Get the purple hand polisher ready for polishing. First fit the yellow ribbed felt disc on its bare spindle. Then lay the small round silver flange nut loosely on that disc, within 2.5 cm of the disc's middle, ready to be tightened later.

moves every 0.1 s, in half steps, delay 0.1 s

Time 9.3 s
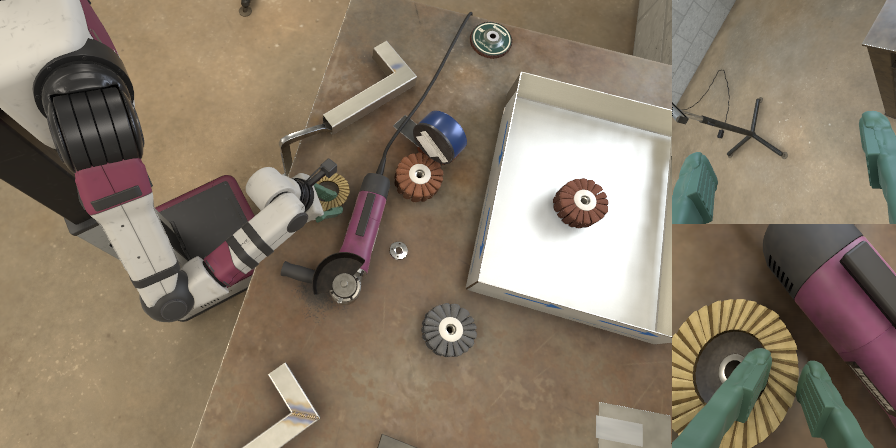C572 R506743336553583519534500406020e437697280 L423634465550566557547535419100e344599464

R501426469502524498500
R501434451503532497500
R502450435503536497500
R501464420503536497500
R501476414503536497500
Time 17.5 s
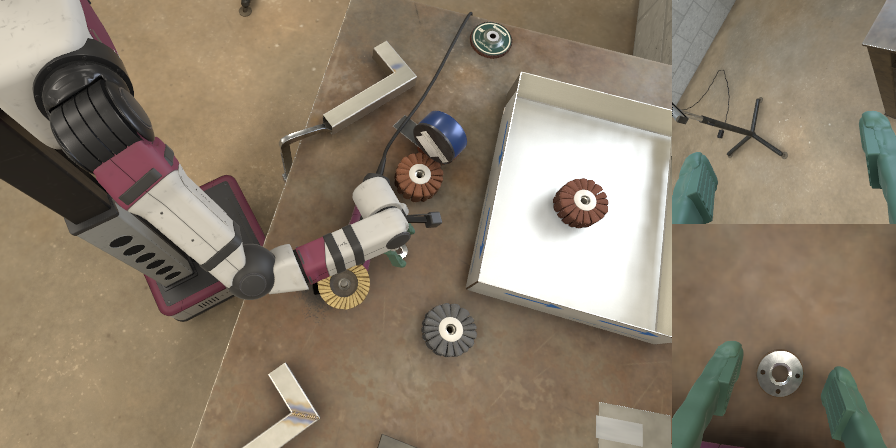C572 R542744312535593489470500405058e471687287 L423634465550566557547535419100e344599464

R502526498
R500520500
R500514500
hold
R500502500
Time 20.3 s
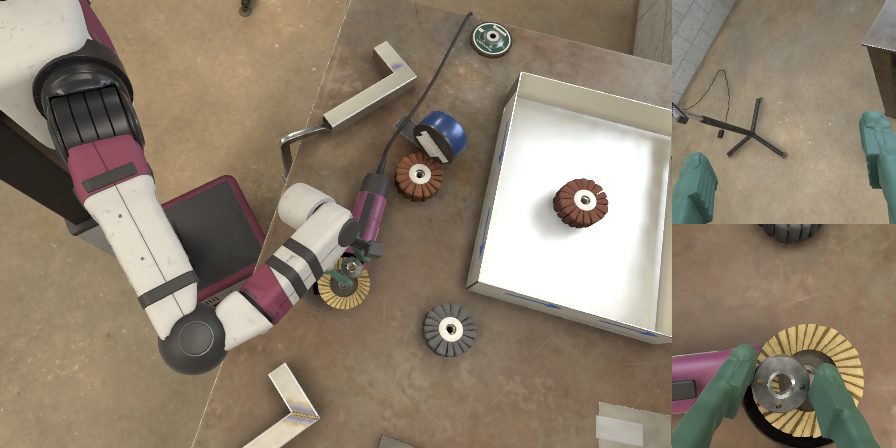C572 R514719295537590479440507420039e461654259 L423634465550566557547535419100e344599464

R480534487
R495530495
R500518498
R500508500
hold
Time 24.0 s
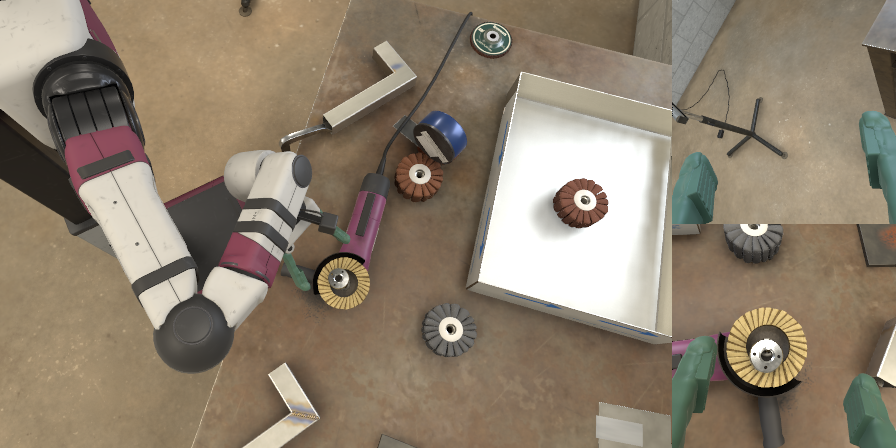C572 R501703295545581462436500423090e464640260 L423634465550566557547535419100e344599464

done
